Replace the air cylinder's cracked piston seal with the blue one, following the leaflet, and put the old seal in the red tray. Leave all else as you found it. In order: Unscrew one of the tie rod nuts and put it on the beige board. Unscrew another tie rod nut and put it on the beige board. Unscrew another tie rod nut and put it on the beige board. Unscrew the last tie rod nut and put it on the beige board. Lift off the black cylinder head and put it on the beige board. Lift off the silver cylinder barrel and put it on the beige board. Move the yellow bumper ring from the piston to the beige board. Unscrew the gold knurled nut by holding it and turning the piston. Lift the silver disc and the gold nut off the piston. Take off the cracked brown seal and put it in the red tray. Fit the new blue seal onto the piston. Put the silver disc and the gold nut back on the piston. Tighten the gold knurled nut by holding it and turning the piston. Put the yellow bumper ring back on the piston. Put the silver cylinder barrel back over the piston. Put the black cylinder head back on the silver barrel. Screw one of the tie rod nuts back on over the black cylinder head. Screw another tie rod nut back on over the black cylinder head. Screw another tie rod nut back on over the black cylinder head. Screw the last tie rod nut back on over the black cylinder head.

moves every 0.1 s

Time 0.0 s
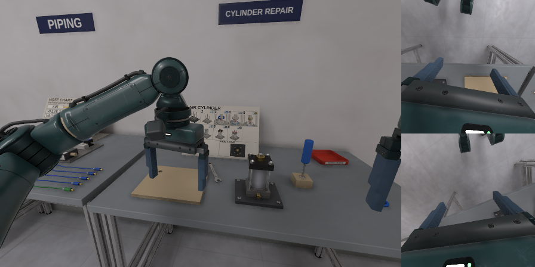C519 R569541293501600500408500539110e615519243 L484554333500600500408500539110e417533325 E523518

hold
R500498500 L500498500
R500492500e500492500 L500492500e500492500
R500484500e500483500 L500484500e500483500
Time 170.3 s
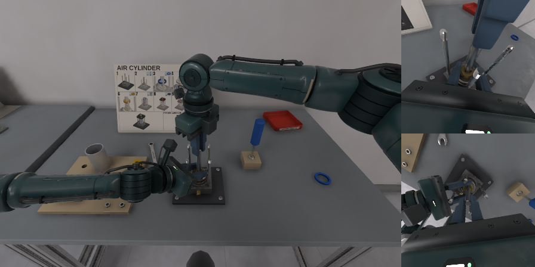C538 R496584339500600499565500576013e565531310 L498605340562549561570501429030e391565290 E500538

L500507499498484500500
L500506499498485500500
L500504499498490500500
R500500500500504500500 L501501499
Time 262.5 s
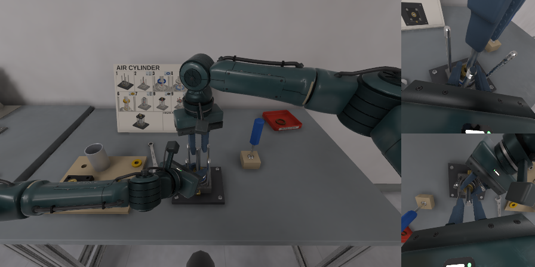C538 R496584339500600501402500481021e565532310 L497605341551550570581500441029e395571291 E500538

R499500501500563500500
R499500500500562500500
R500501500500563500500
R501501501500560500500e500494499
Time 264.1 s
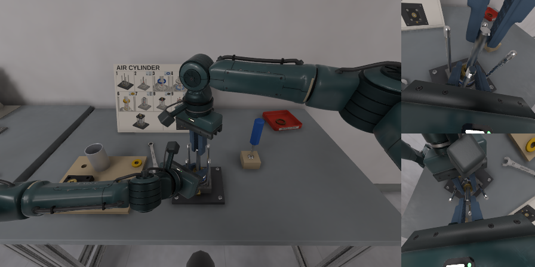C538 R496584340500600501415500553013e565530310 L497605341551550570581500441029e395571291 E500538

R499500499500436500500
R499500499499436500500e500502500
R500500499499436500500 L500501501
R500500499500437500500 L500501500
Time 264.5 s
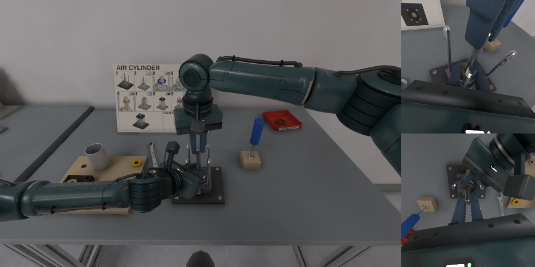C538 R495584339500600501406500466013e565532310 L497605341551550570581500441029e395571291 E500538

R500501500500437500500
R500501500500437500500e498502501 L499501500
R500501501500437500500
R500500500500437500500
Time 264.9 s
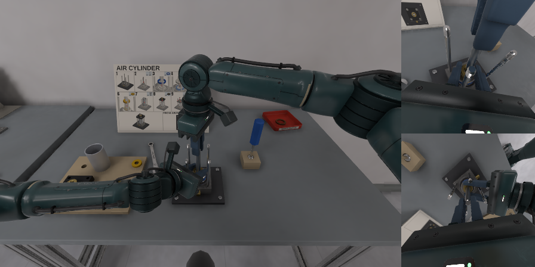C538 R495585339499600500467500405013e565533310 L497605341551550570581500441029e395571291 E500538

R501500500500437500500e501503500
R501500500500437500500
R501500501500437500500
R501500501500437500500e500501500
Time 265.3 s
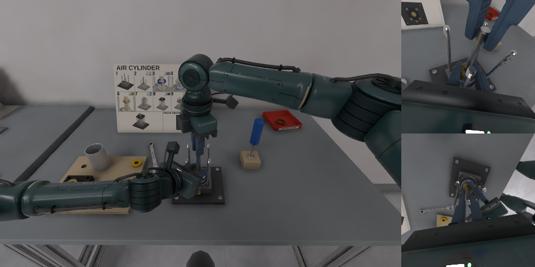C538 R495585339499600499554500416013e565535310 L497605341551550570581500441029e395571291 E500538

R501500501501437500500
R501501501501437500500
R501500501500438500500e500500500
R500500501500438500500 L499501500
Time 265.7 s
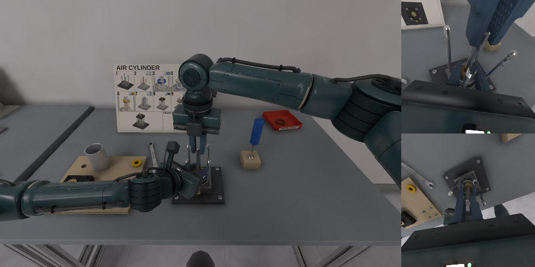C538 R496584339500600499599500490013e565535310 L497605341551550570581500442029e395571291 E500538

R500500501501437500500
R500500500500439500500
R500500500500448500500e500499500
R500500500500459500500
